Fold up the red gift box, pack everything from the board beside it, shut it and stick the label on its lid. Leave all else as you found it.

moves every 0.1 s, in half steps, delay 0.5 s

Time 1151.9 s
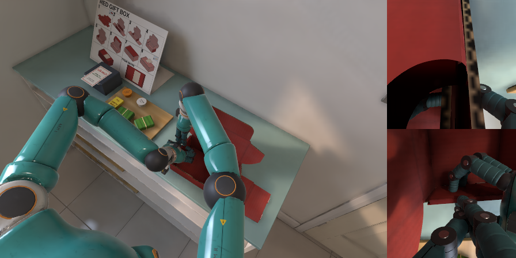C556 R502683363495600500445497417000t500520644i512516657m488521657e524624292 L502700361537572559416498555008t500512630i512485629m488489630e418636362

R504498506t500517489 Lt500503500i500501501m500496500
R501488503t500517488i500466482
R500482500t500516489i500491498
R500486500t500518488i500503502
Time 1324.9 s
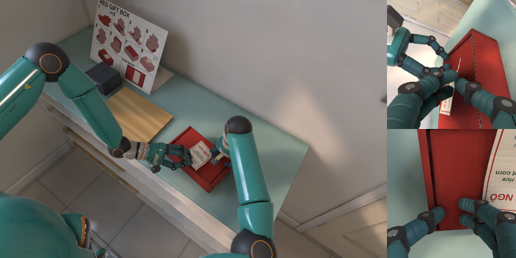C556 R537686341500600508425495566018t500483645i512517646m488517647e538633262 L505680338595532500470590468000t500512644i512500646m488497645e417598359

L513472506509498492500e482510515
Ri500501501 L516472509506498496500e487500508
Rt500497501 L518470510503498497500
L520470511
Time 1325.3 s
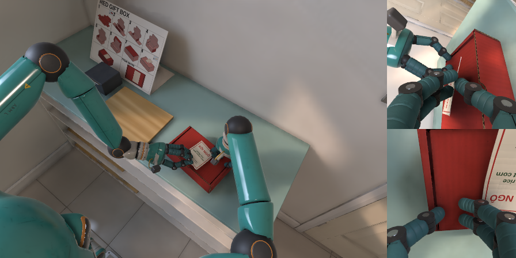C556 R537686341500600508425495566017t500483645i512517646m488517647e538633262 L506679338596529500472591470000t500512644i512500646m488496646e416599359

L522472511500496500500
L522474511499496502500
L515482507
Ri500501502 L506492506
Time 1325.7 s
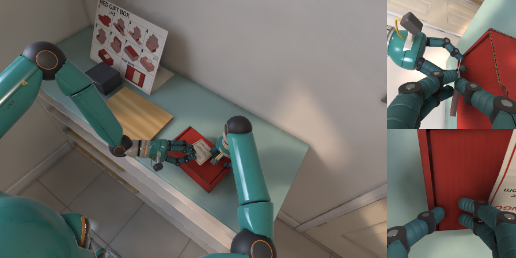C556 R537686341500600507425495566017t500483645i512517646m488517647e538633262 L508674340597525503477594474000t500512644i512500646m488496646e413600362

hold
hold
hold
R506504496
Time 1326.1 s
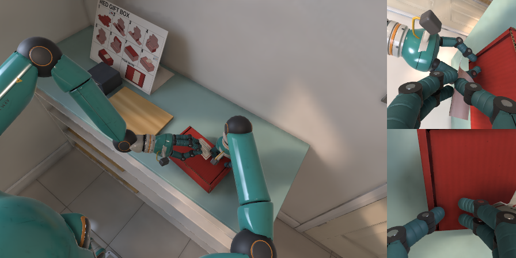C556 R537686341500600508425495566017t500482645i512517646m488516647e538633262 L512668342597525505478594474000t500512644i512500646m488496646e413596360

R511496491i500503501
R521486486
R531472483i500501499
R539452483t500499500i500499499
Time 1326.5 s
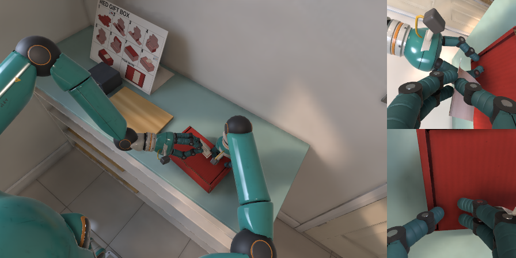C556 R537686341500600508425495566018t500482646i512516647m488516647e538633262 L513666343597525505477594474000t500512644i512500646m488496646e413595360

R543442485t500501500
R528460490t500502499 L500502500
R509486497
hold
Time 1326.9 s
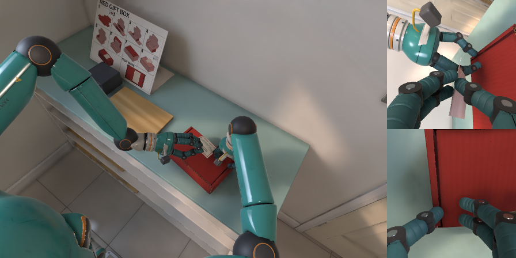C556 R540684339500600507425495566020t500480646i512518648m488516647e539633261 L513666343597525505477594474000t500512644i512500646m488496646e413595360

hold
L506516494494500500500
L510530489486500498500
L509538490482500498500
